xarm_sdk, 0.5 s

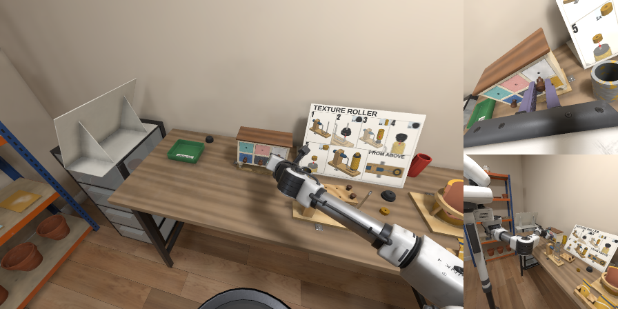R 796 -77 137, 90 7 -43, -9 -94 -34, 18. Base. Camera 253 14 604, 75 12 -65, 16 -99 0
arm.set_servo_cartesian([795.5, -77.5, 136.8, -141.6, -57.0, -39.1])
arm.set_gripper_position(137)
base.move(0.0, 0.0, 0.0)

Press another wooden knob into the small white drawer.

arm.set_servo_cartesian([808.3, -79.0, 135.6, -141.6, -57.0, -39.1])
arm.set_gripper_position(0)
base.move(0.1, 0.1, 0.0)
